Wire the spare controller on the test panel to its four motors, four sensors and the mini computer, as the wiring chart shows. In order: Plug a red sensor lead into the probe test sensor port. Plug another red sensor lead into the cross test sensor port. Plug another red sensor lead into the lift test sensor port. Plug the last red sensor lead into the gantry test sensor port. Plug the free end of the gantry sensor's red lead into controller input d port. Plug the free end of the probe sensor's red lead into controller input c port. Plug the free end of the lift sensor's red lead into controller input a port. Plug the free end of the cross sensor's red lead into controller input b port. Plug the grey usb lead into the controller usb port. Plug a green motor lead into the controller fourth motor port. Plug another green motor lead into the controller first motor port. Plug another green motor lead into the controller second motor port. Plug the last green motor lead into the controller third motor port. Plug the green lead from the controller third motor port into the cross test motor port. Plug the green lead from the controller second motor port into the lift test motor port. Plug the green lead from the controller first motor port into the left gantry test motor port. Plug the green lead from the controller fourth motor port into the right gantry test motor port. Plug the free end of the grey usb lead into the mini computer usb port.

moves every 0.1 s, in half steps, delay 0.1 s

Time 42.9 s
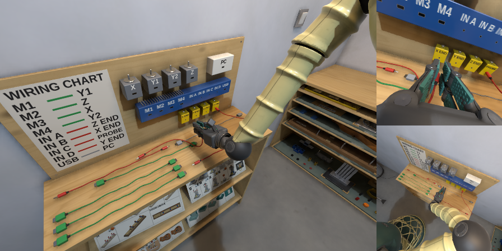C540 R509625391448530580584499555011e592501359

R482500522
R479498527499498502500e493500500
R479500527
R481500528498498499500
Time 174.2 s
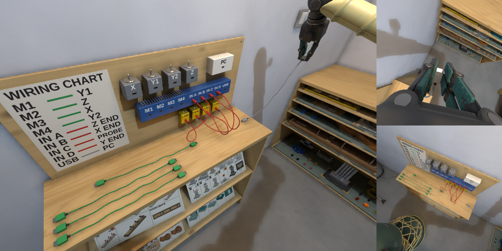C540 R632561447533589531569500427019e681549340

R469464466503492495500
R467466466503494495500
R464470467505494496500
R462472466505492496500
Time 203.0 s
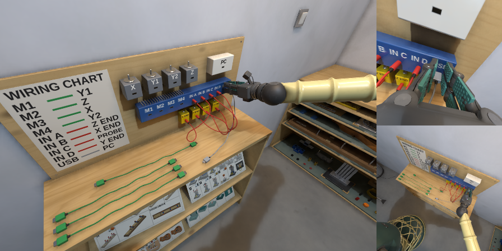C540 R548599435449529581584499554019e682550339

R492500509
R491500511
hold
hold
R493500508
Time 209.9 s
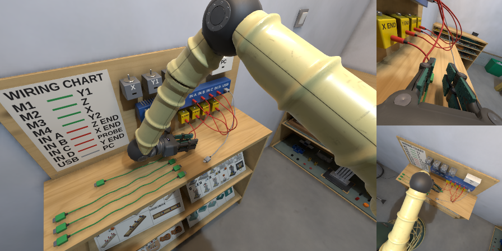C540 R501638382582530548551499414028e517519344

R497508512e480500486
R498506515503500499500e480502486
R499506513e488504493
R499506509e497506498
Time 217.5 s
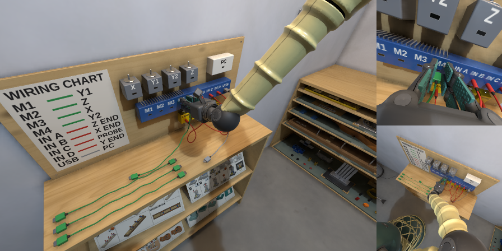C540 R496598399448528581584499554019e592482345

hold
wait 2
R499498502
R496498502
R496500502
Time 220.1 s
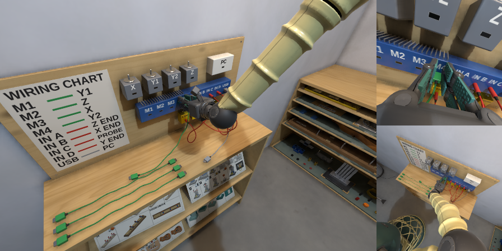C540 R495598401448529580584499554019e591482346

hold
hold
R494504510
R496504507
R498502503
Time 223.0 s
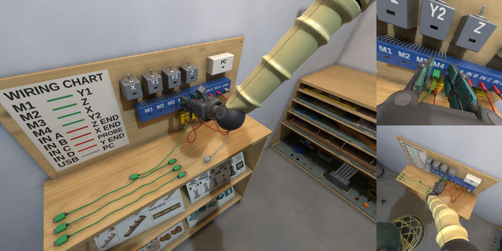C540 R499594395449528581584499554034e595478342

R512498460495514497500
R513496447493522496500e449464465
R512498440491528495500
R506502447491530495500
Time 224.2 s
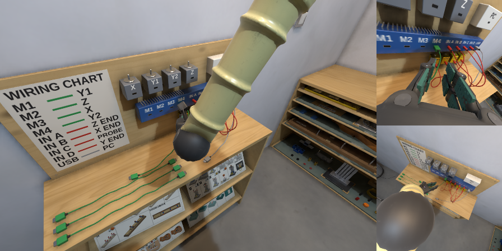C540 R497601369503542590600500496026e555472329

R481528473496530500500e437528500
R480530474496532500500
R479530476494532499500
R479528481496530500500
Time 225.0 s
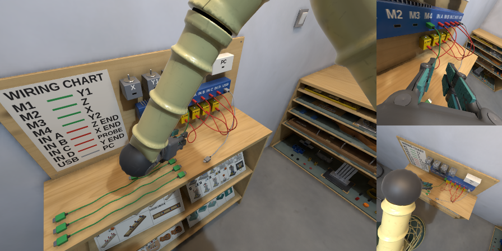C540 R488614360543545578588498452026e528488330

R471532483506530494500
R471532485507530497500
R476536486507530497500
R481540489506530494500
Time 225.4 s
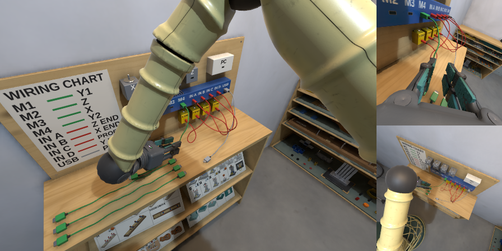C540 R481622356564539566572498431026e515500329

R483548493506528494500
R489556503508526495500
R494560510507522492500
R495552513506516494500
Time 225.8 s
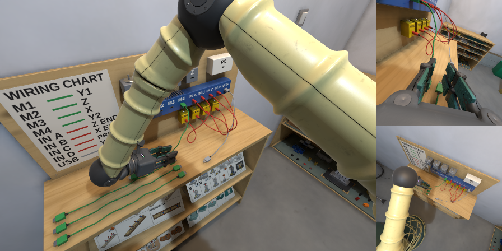C540 R479633357576533555559498419026e505516331

R495540513505510496500
R496520507
R499506502
hold
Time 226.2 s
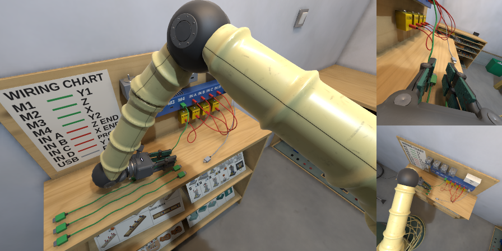C540 R478639358580530552555499417026e502523331

R500500500500500500500
R500500500
hold
R498500503
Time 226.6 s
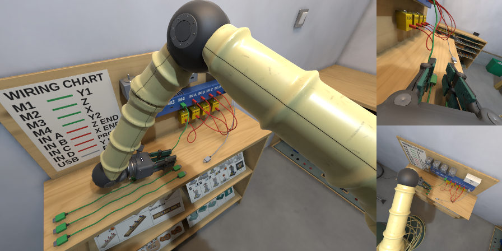C540 R478639359580530552555499417026e502523331

R497504510503500499500
R497508510
R497512505
R499512502500502500500
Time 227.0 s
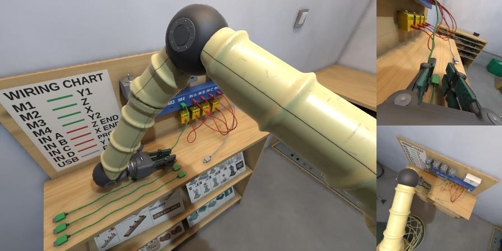C540 R478641360580529552555499416026e501525332

R499514502
R499512502
R500510500
hold
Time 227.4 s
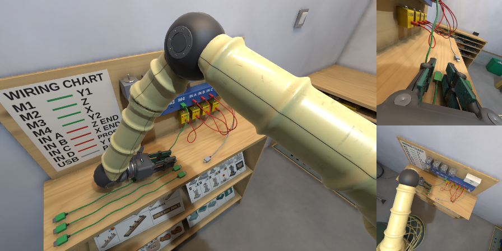C540 R478643361580529552554499416026e500527332

hold
hold
R500500500500500500474
hold
hold
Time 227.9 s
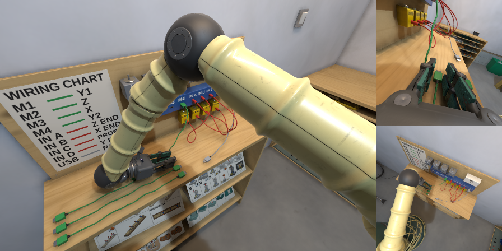C540 R478643361580529552554499416019e500527332

hold
hold
hold
R500478496
R500456493500498500500
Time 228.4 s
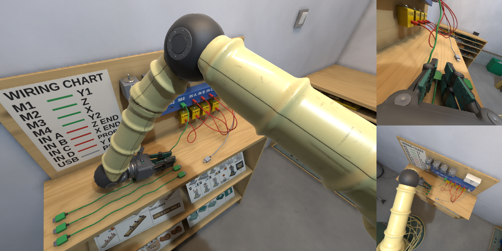C540 R478640360580529552555499416019e500526332

R496440495499492502500
R497438498495486504500e526440495
R493440503494478506500e535434495
R490446506491472507500
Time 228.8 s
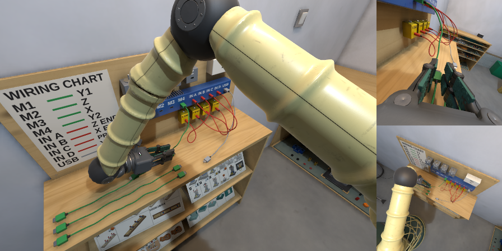C540 R477629360573533559563499423019e506513330

R489450507491470507500
R489454507493470508500
R490458508493470508500
R490462508494470506500
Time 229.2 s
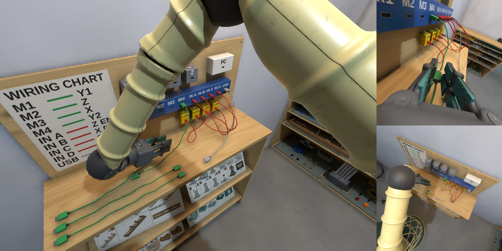C540 R474617362553541574581499442019e515499328

R492466505498470503500
R494468506500468500500
R494466506503468499500
R496466507503468499500
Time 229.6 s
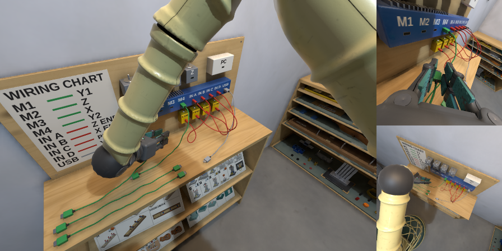C540 R473611363537541583592499460019e521490325

R499470506503468499500
R499470506503468499500
R497472505503468499500
R497474505503468499500
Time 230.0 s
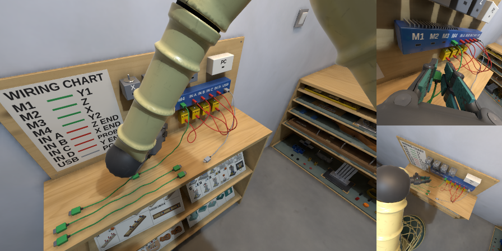C540 R472605364516540591599499483019e529482323

R496478507504468500500
R496482507504468500500
R496488507503468499500
R497494510503466499500
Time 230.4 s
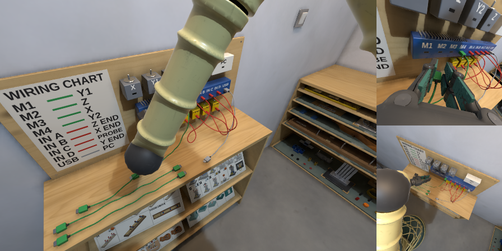C540 R471601366493537593600499508019e536476323

R496494511503466502500
R495496513503468502500
R494498515505468503500e533496519
R492498518505468503500
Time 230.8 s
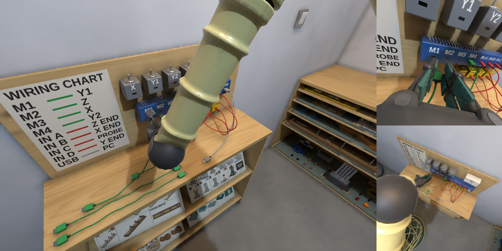C540 R470600369470534589595499532019e544475326

R491498520506468501500
R491498520504468500500
R491500515503474502500
R496500511503482502500e543516537
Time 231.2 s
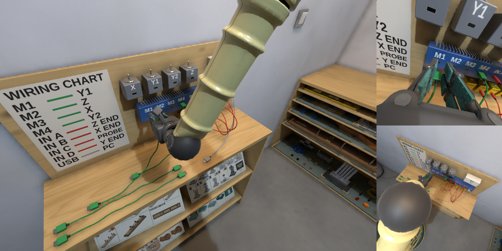C540 R468600373451531582585499552019e553476332

Re530514527
hold
hold
hold
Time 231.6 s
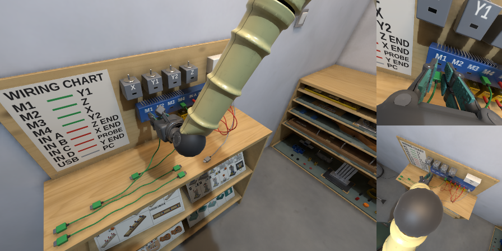C540 R468600373448530580583498555019e557478335

hold
R497498505
R493498508499500502500
R489498510
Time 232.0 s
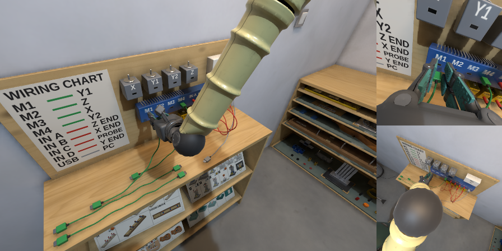C540 R467600375448530580583499555019e557478336

R490498513
R489498514
R490498513
R492498509e494500499
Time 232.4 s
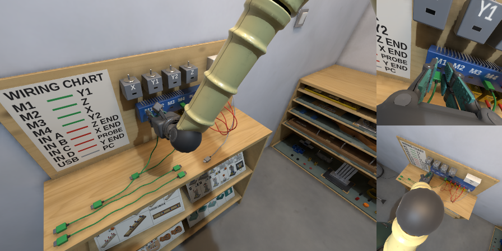C540 R465599378448530580584499555019e557479337

R495498509499500502500e494500499
Re497500501
hold
hold
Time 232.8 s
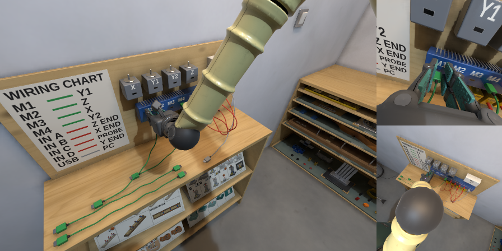C540 R464599379447529580584500555019e556479337

hold
R501500498503502499500
hold
hold
hold
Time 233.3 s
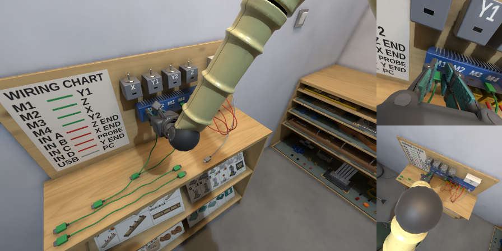C540 R464599378448529581584499554019e555479336

R500500500499500502500
hold
R498502499
hold
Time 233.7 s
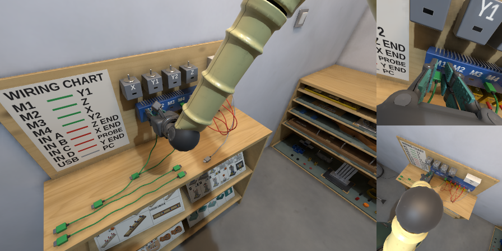C540 R464599379448529580584500554019e555479337

hold
hold
R499498502
R498498503
R497498505
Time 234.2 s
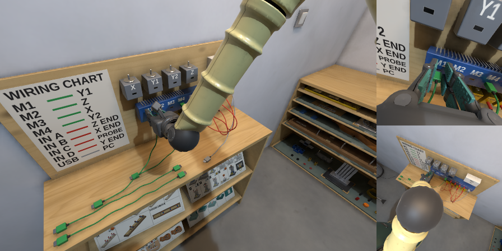C540 R464599379448529580584500554019e555479337

R496500507
R496500507
R496500507
hold
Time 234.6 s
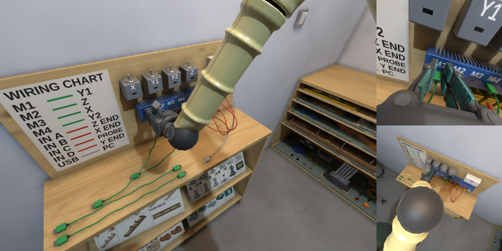C540 R464599380448529580584500554019e556479337

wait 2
R497500505
R496500507
R494500510
R493500512
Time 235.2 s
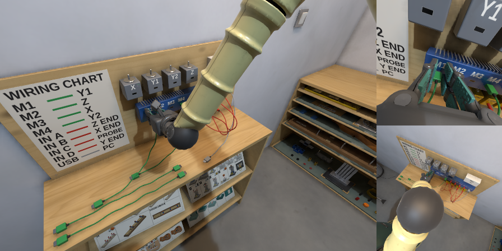C540 R463599380448529580584500554019e556479337

R492500514
R490500517
hold
R493500512
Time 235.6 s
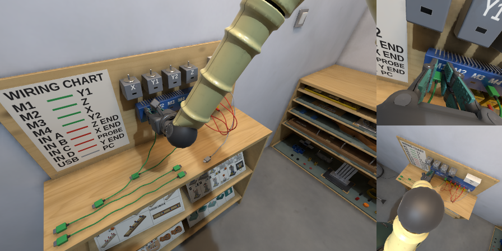C540 R463599381448530580584500554019e556480337

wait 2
R494500510
R496500507
R498500503
R500500500
R501500498
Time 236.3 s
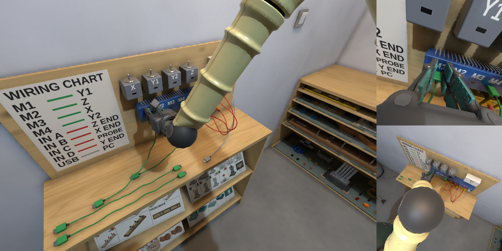C540 R463599381448529580584500554019e556480338

R502500497
hold
hold
R502500497498500499515
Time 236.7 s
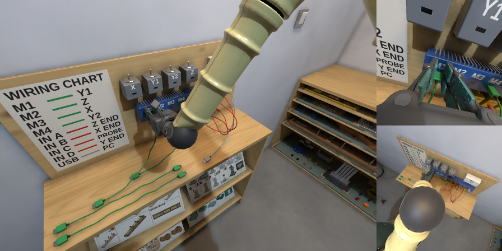C540 R463599381448528581584500554019e556480338

hold
hold
R500498500
R501496498
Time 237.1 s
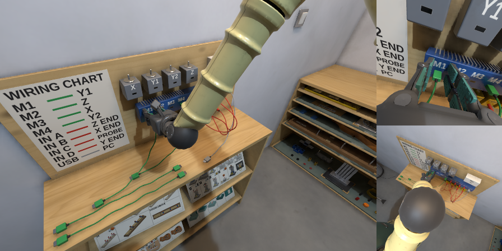C540 R463599380448529580584500554034e556480338

R504494493
R507490488
R509488485e504486486
R510486483
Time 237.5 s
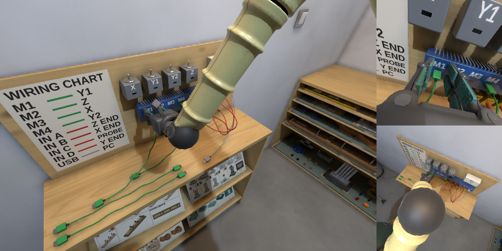C540 R465597378448529580584500554034e557478336

R510486483
R508488486
R506492490
R503496495
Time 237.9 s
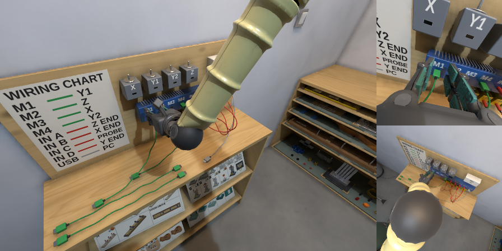C540 R467595375448529580584500554034e559475334

R501498498
hold
hold
R504498477498508499492
R510498452498518496500e464480462
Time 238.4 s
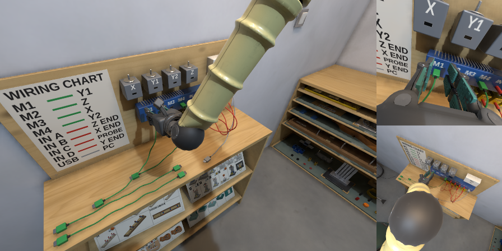C540 R467595375449529581584500554034e558475333

R513498438494524494500e449476449
R514502436492528493500e447478448
R515504455491532495500e453488458
R514508473492534498500
